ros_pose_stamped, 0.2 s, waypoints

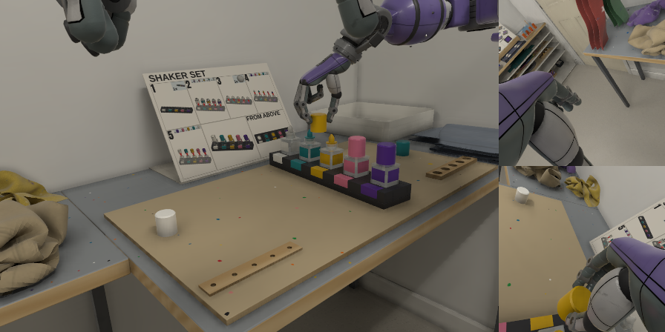R 411 -342 161, 1 0 -100, 99 13 1, 28, tips 15 24 124, 24 67 125, 6 67 125, -10 42 56. L 430 329 331, 0 0 -100, -94 -34 0, 96, tips 15 12 123, 21 -106 124, 4 -106 125, -13 -107 122. Base. Camera 388 512 318, 20 -93 -30, -98 -20 -5
right_pose: {position: {x: 0.4113, y: -0.3418, z: 0.1609}, orientation: {x: 0.659, y: 0.752, z: 0.002, w: 0.002}}
right_gripper: {position: 0.0279}
right_thumb: {thumb_x: 0.0151, thumb_y: 0.0244, thumb_z: 0.1243}
right_index: {index_x: 0.0237, index_y: 0.0673, index_z: 0.1255}
right_middle: {middle_x: 0.0061, middle_y: 0.0672, middle_z: 0.1251}
right_ring: {ring_x: -0.0100, ring_y: 0.0423, ring_z: 0.0563}
left_pose: {position: {x: 0.4301, y: 0.3294, z: 0.3315}, orientation: {x: -0.817, y: 0.576, z: 0.000, w: 0.002}}
left_gripper: {position: 0.0960}
left_thumb: {thumb_x: 0.0150, thumb_y: 0.0120, thumb_z: 0.1231}
left_index: {index_x: 0.0211, index_y: -0.1057, index_z: 0.1242}
left_middle: {middle_x: 0.0040, middle_y: -0.1062, middle_z: 0.1253}
left_ring: {ring_x: -0.0125, ring_y: -0.1069, ring_z: 0.1215}
base: {forward: 0.0000, left: 0.0000, turn_left: 0.000}

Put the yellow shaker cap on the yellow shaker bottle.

right_pose: {position: {x: 0.3887, y: -0.3584, z: 0.1578}, orientation: {x: 0.658, y: 0.753, z: 0.000, w: -0.001}}
right_gripper: {position: 0.0132}
right_thumb: {thumb_x: 0.0168, thumb_y: 0.0422, thumb_z: 0.1197}
right_index: {index_x: 0.0221, index_y: 0.0571, index_z: 0.1227}
right_middle: {middle_x: 0.0060, middle_y: 0.0592, middle_z: 0.1223}
right_ring: {ring_x: -0.0099, ring_y: 0.0415, ring_z: 0.0569}
left_pose: {position: {x: 0.4305, y: 0.3295, z: 0.3313}, orientation: {x: -0.817, y: 0.576, z: 0.001, w: 0.003}}
base: {forward: 0.0000, left: 0.0003, turn_left: 0.000}
